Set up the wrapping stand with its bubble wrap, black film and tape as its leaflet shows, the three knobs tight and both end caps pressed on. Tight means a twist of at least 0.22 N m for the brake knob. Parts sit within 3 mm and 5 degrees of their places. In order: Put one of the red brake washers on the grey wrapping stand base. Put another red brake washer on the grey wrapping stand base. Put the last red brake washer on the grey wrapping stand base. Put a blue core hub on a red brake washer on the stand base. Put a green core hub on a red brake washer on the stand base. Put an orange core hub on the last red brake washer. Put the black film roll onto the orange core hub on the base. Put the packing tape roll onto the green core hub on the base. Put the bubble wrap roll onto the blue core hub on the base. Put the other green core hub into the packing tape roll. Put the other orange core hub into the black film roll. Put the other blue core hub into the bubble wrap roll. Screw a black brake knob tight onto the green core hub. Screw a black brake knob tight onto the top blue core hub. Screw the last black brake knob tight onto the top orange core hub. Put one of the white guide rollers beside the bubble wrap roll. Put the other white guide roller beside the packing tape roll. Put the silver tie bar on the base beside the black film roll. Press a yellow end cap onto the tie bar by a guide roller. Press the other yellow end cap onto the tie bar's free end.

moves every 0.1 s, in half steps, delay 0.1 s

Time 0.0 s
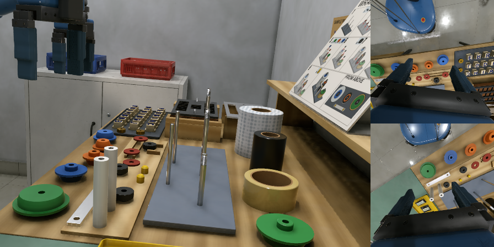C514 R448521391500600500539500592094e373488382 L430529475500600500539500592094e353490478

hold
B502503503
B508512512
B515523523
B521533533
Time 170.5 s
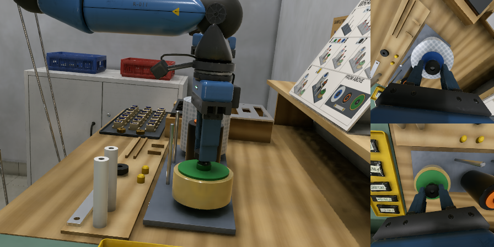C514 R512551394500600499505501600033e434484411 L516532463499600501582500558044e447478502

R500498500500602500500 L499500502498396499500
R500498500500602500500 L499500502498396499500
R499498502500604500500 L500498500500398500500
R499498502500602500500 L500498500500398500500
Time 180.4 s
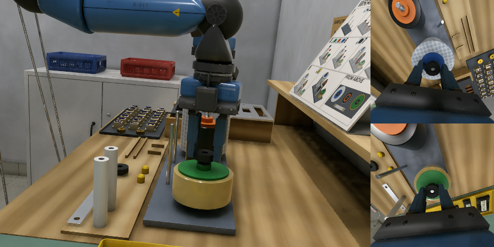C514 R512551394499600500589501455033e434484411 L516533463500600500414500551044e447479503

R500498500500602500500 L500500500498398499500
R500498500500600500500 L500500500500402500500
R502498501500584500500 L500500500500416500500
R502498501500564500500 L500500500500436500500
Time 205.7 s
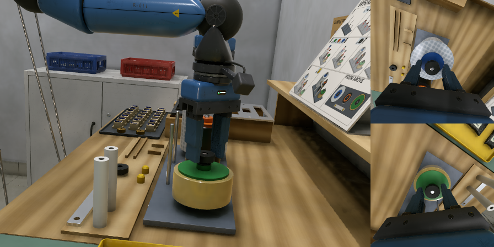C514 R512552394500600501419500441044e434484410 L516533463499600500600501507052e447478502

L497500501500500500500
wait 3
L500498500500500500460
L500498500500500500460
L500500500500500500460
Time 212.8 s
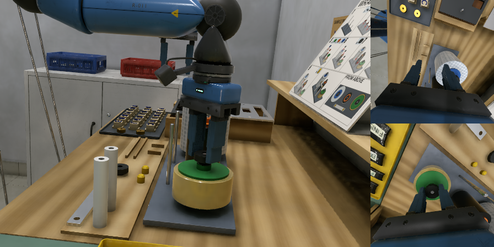C514 R511552394500600500448500585033e434484411 L489525479500600500600500504052e423490516

R502498501500598500500 L410528542
R502498501500598500500 L414532539
R502498501500596500500 L418538534
R502498501500596500500 L422544530
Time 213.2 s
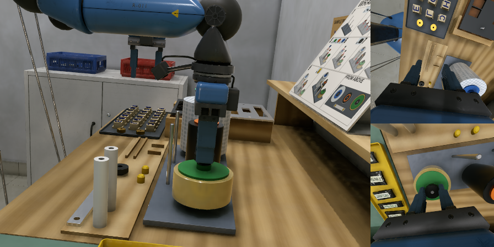C514 R511552394500600500529500596033e434484411 L468534488500600501600500504052e403492527

R502498501500596500500 L426548525
R502498501500596500500 L434552522
R501498498500598500500 L444554519
R501498498500598500500 L454552515
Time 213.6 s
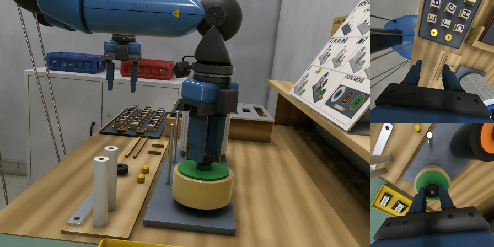C514 R512552395499600500581500558033e434484411 L455544492499600501600501504052e389489537

R501498498500596500500 L463550510
R501498498500596500500 L470544509
R501498498500594500500 L475538509
R501498498500580500500 L481532505
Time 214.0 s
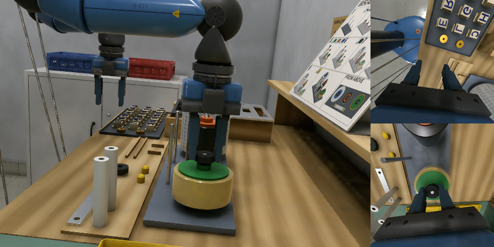C514 R512552395499600500598501481033e434484411 L447555495499600501600501504052e384487541

R499498497500562500500 L488528503
R499500497500536500500 L492520503
L493512501
hold
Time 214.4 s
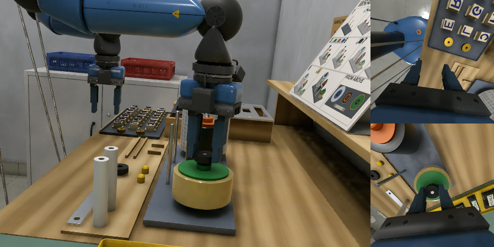C514 R512552395500600501591501460033e434484410 L446559495499600501600501504052e383487543

hold
hold
hold
hold
hold
R498500499
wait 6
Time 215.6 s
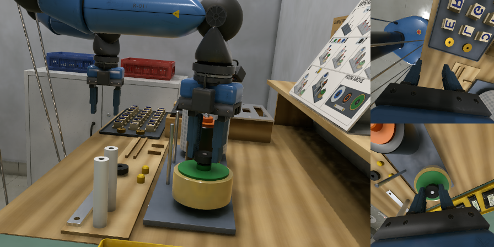C514 R512552395499600501592501460033e434484410 L446559495499600501600501504052e383487543

R500500500
hold
hold
R500500500499500502500 L500500500
hold
hold
R500500500500500500500
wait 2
R500500500500506500500
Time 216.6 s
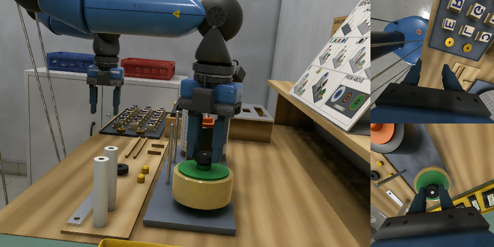C514 R512552395499600500591501460033e434484411 L446559495499600501600501504052e383487543

R500500500500520500500
R500500500500528500500
R500500500500530500500
R500500500500530500500
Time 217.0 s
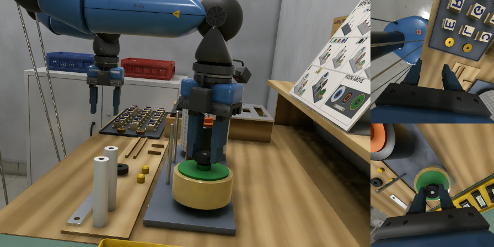C514 R512552394499600500583501444033e434484411 L446559495499600501600501504052e383487543

R500500500500530500500
R500500500500530500500
R500500500500530500500
R500500500500530500500
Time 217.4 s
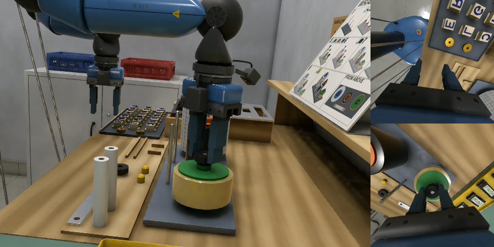C514 R512552394499600501567501426033e434484410 L446559495499600501600501504052e383487543

R498500499500530500500
R497500501500530500500
R499500502500530500500
R499500502500530500500
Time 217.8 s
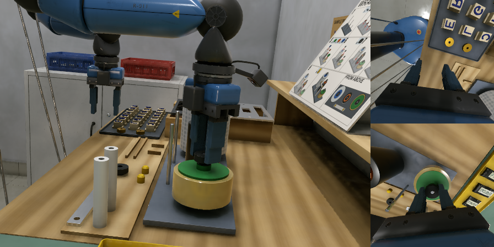C514 R512552394500600501546501411033e434484411 L446559495499600501600501504052e383487543

R500500500500530500500
R498500499500530500500
R498500499500524500500
hold
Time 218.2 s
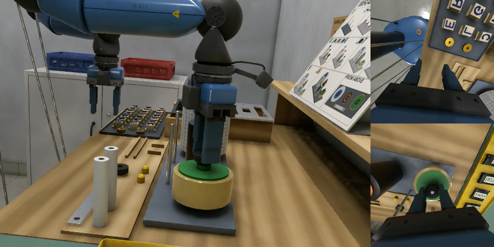C514 R512552394500600501529501404033e434484410 L446559495499600501600501504052e383487543

hold
R500500500500500500518
hold
hold
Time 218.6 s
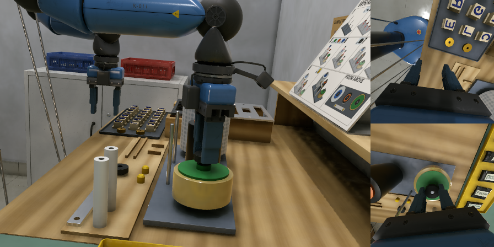C514 R512552394500600501528501404041e434484410 L446559495499600501600501504052e383487543

R500498500
hold
hold
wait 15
R499500502500486500500
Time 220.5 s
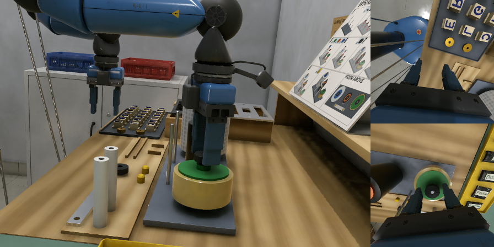C514 R512552394500600501528501404051e434484411 L446559495499600501600501504052e383487543

R499500502500462500500
R498498499500446500500
R498498499500440500500
R500500500500440500500
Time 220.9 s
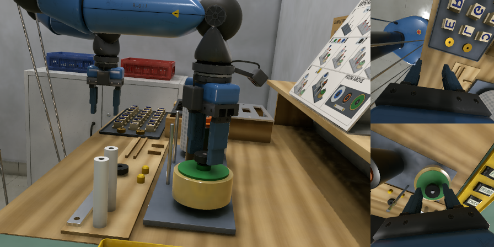C514 R512552394500600501561501421051e434484411 L446559495499600501600501504052e383487543

R500500500500440500500
R500500500500440500500
R500500500500440500500
R500498500502440501500
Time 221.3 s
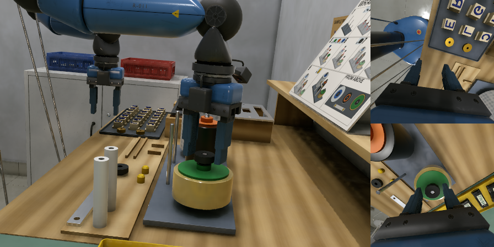C514 R512552395499600500593501463051e434484411 L446559495499600501600501504052e383487543

R500498500502442501500
R500500500500440500500
R500500500500440500500
R500500500500440500500
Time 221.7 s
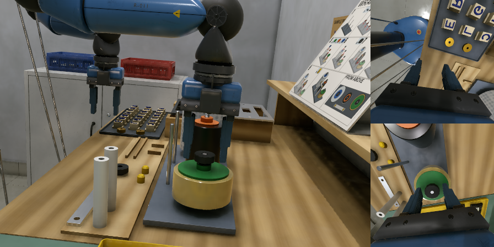C514 R512552395499600500600501508051e435484410 L446559495499600501600501504052e383487543

R498500499500440500500
R498500499500442500500
R500498500500442500500
R500498500500440500500
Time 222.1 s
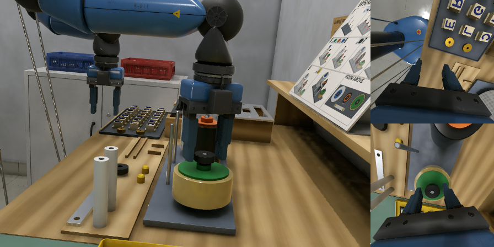C514 R512552394499600500589501546051e434484410 L446559495499600501600501504052e383487543

R500500500500440500500
R500500500502440501500
R500500500502440501500
R500500500500440500500
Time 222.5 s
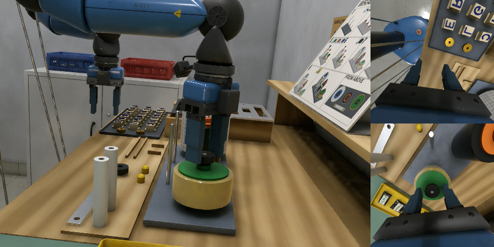C514 R512552394499600500558501582051e435484410 L446559495499600501600501504052e383487543

R498500499501440498500
R498498499501442498500
R500498500500442500500
R500500500500440500500
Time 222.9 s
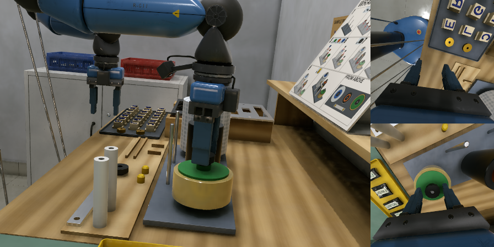C514 R512552394499600500510500600051e434484410 L446559495499600501600501504052e383487543

R500500500500440500500
R500500500500440500500
R500500500500454500500
R500500500500480500500
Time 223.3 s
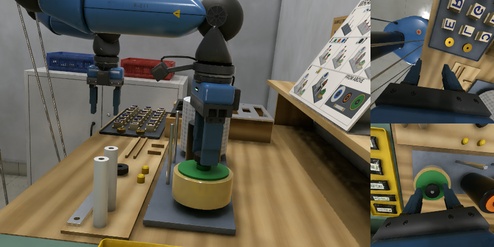C514 R511552394499600500473500596051e434484410 L446559495499600501600501504052e383487543

hold
R500498500
R498498499500500500500
hold
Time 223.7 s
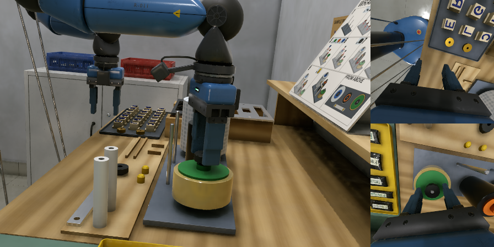C514 R511552394499600500472500596051e434484410 L446559495499600501600501504052e383487543

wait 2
R500500500500500500460
R500500500500500500460
R500500500500500500460
hold
R500498500500500500460
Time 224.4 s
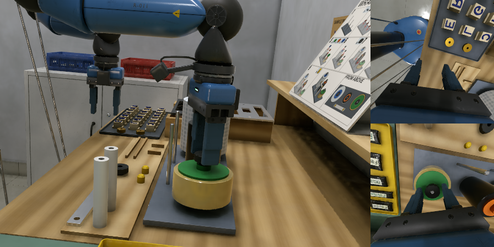C514 R511552394499600500472500596034e434484410 L446559495499600501600501504052e383487543

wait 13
R500498500
hold
hold
hold
hold
R500498500500518500500
R500498500500550500500
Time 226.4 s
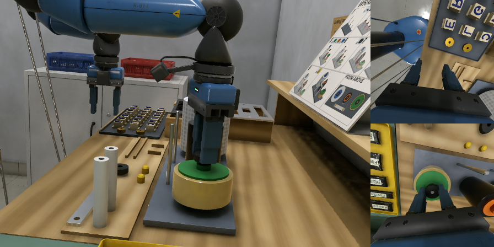C514 R511552394499600500477500597033e434484410 L446559495499600501600501504052e383487543

R500498500498572499500
R500498500500578500500
R500498500500578500500
R500500500500578500500
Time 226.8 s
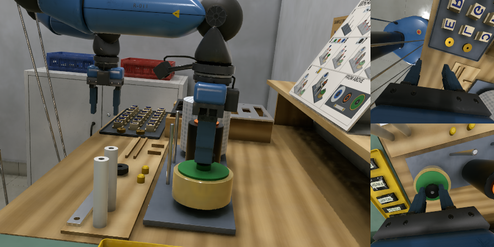C514 R511552394499600500533500595033e434484410 L446559495499600501600501504052e383487543

R500500500500566500500
R500500500500546500500
R500500500500532500500
R500500500500528500500
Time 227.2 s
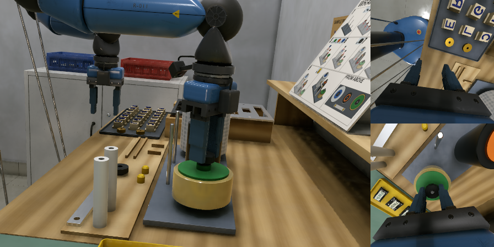C514 R512552395499600500563500577033e434484410 L446559495499600501600501504052e383487543

R500500500500528500500
R500500500500526500500
R500500500500528500500
R500500500500500500500
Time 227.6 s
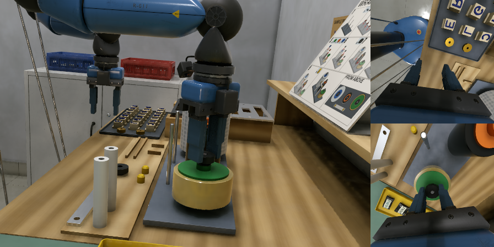C514 R512552395499600501579500561033e434484410 L446559495499600501600501504052e383487543

hold
hold
hold
hold
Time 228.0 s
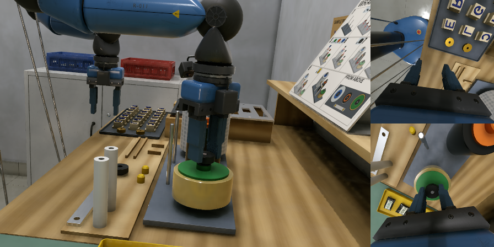C514 R512552395499600501576500565033e434484410 L446559495499600501600501504052e383487543

R500500500500500500518
hold
hold
hold
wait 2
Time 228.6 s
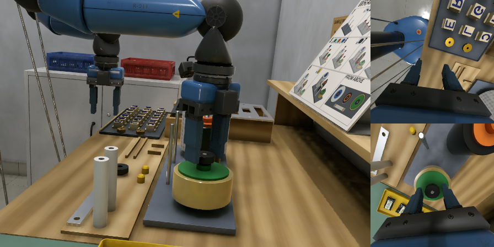C514 R512552395499600501576500565051e434484410 L446559495499600501600501504052e383487543

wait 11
R500500500500494500500
R500498500500472500500
R500498500500450500500
R500500500500442500500
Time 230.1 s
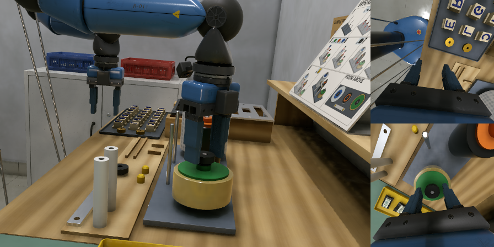C514 R512552395499600500561500579051e434484410 L446559495499600501600501504052e383487543

R500500500500440500500
R500500500500440500500
R500500500500440500500
R498500499500440500500
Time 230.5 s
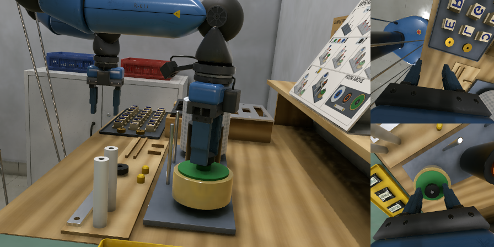C514 R512552394499600500525500597051e435484410 L446559495499600501600501504052e383487543

R498498499500440500500
R500498500500446500500
R500500500500468500500
R500500500
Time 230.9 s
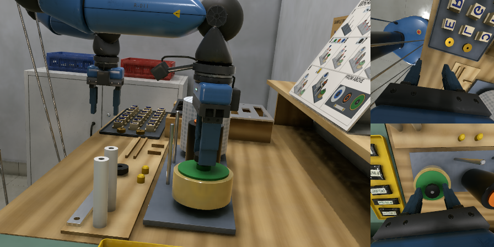C514 R511552394499600500483500599051e435484410 L446559495499600501600501504052e383487543

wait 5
R500500500500500500460
R500500500500500500460
R500500500500500500460
hold
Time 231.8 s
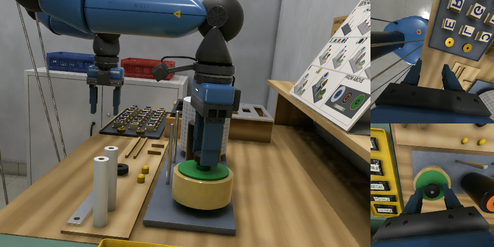C514 R511552394499600500482500598050e435484410 L446559495499600501600501504052e383487543

R500498500500500500460
R500498500500500500466
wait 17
R500498500500502500500
R500498500500510500500
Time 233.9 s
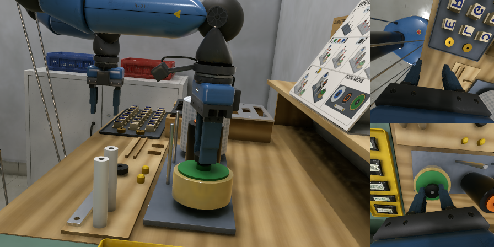C514 R511552394499600500482500598033e435484410 L446559495499600501600501504052e383487543

R500498500500520500500
R500498500500522500500
R500500500500500500500
hold
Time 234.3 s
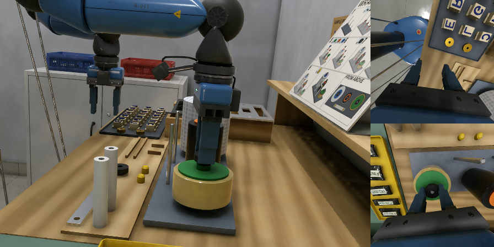C514 R512552394499600500490500599033e435484410 L446559495499600501600501504052e383487543

hold
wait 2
R500500500500498500518
hold
hold
